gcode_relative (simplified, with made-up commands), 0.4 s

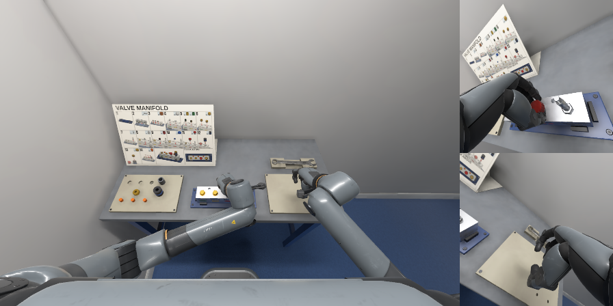R 433 -271 147, -1 0 -100, 100 1 -1, 16, tips 17 24 107, 26 69 109, 6 44 75, -13 40 66. L 450 2 85, 0 1 -100, -89 -46 -1, 26, tips 18 -26 123, 25 -68 125, 6 -70 125, -13 -41 61. Base. Head 0 52. Camera 125 -1 752, 62 0 -78, 0 -100 0

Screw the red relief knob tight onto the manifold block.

T1 G91 G1 X0.0 Y0.0 Z0.0 A0.0 B0.0 C0.0 S16.1
T2 G91 G1 X-1.4 Y0.6 Z-0.4 A0.2 B0.0 C-48.7 S11.0
T2 M100 (thumb) -0.2 -3.6 -1.4
T2 M100 (index) -0.1 2.5 -0.5
T2 M100 (middle) 0.0 1.1 -0.5
T2 M100 (ring) 0.0 -0.5 -1.9
